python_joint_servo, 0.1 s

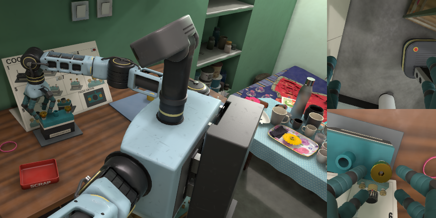R joints 90 6 -85 35 -95 93 132, 627 -116 116, 0 0 -100, 22 98 0, 36, tips 19 -26 131, 19 26 131, -19 26 131, -19 -26 131. L joints 30 119 -26 111 -64 88 -83, 337 472 221, 0 0 -100, 0 -100 0, 112, tips 19 66 131, 19 -66 131, -19 -66 131, -19 66 131. Torso joints 632. Base. Camera -160 576 811, 32 -78 -55, -89 -44 11
right.servo_j([1.571, 0.112, -1.475, 0.619, -1.653, 1.625, 2.299])
right.gripper.move(0.036)
right.move_thumb(0.019, -0.026, 0.131)
right.move_index(0.019, 0.026, 0.131)
right.move_middle(-0.019, 0.026, 0.131)
right.move_ring(-0.019, -0.026, 0.131)
left.servo_j([0.529, 2.085, -0.449, 1.941, -1.111, 1.536, -1.456])
left.gripper.move(0.112)
left.move_thumb(0.019, 0.066, 0.131)
left.move_index(0.019, -0.066, 0.131)
left.move_middle(-0.019, -0.066, 0.131)
left.move_ring(-0.019, 0.066, 0.131)
torso.move(0.632)
base.move(0.000, 0.000, 0.000)

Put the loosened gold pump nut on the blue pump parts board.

right.servo_j([1.567, 0.143, -1.471, 0.659, -1.655, 1.630, 2.682])
